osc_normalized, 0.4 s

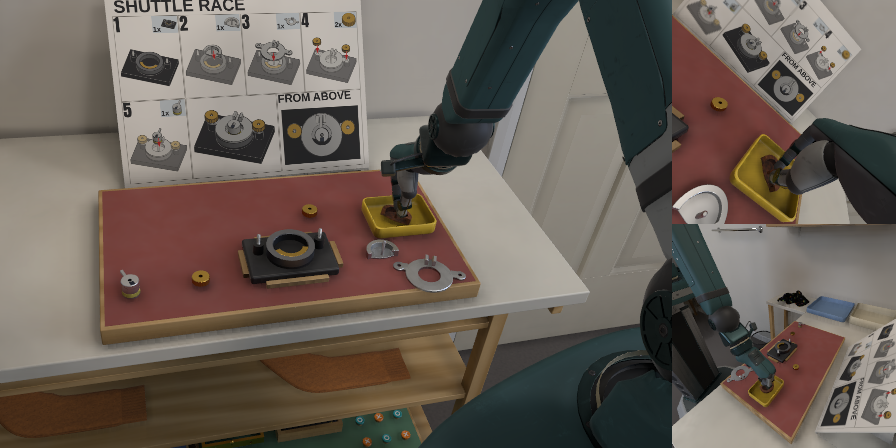R 596 -192 62, -1 -2 -100, 94 -34 0, 0, tips 16 39 124, 17 55 126, 6 44 68. Base. Camera -46 398 689, 63 -47 -62, -53 -84 9

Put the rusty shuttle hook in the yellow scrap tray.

[0.000, 0.000, 0.000, 0.000, 0.000, 0.000, 0.81, -0.001, -0.068, 0.002, -0.006, 0.069, -0.004, 0.000, 0.000, 0.018, 0.000, 0.000, 0.000]
